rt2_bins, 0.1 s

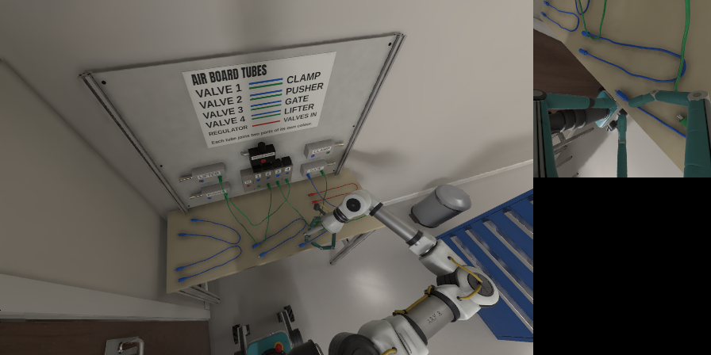R 426 -266 26, -6 54 -84, 9 -83 -55, 24, tips 0 -18 168, 16 9 168, -16 9 168. Base. Head -16 53. Camera 214 -31 867, 57 -16 -80, -28 -96 0

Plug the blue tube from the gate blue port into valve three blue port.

0 128 132 123 128 128 128 219 128 128 128 128 128 128 128 128 128 128 128 128 128 128
